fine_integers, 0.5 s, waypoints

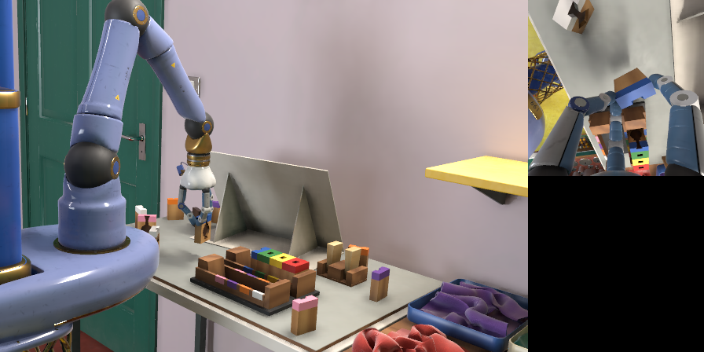R 404 50 128, 3 2 -100, 77 -64 2, 35, tips 0 -8 146, 52 31 150, -7 4 146. Base. Camera -635 -1109 574, 73 65 -20, 68 -74 6
40393,4979,12820,-28455,-13279,-591,3460,0,-782,14597,5151,3060,14957,-714,394,14641,0,0,0

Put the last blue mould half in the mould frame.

40354,-5454,15703,-29714,-10299,-496,1971,0,-489,14488,4267,2537,15021,-270,363,14463,1,-18,0
